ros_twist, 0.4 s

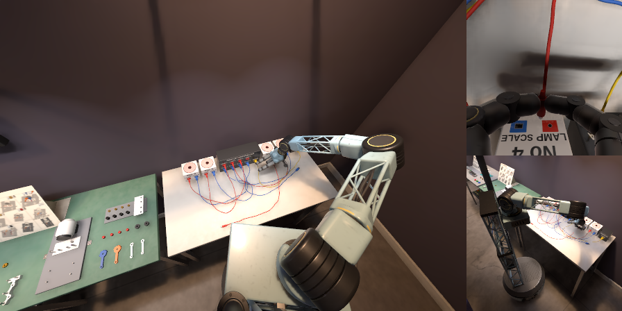R 747 -24 956, 11 14 -98, -43 90 8, 3, tips 0 -17 156, 30 132 149, 0 10 159, -30 126 156. Base. Head 6 53. Camera 15 211 1989, 60 6 -80, 10 -100 0

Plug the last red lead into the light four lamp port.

twist: {linear: {x: 0.036, y: 0.054, z: -0.059}, angular: {x: 0.00, y: 0.00, z: 0.00}}
gripper: {position: 0.000}
thumb: {thumb_x: 0.000, thumb_y: 0.000, thumb_z: 0.000}
index: {index_x: 0.000, index_y: 0.000, index_z: 0.000}
middle: {middle_x: 0.000, middle_y: 0.000, middle_z: 0.000}
ring: {ring_x: 0.000, ring_y: 0.000, ring_z: 0.000}
cmd_vel: {linear: {x: 0.000, y: 0.000}, angular: {z: 0.000}}
head: {pan: 0.00, tilt: 0.00}
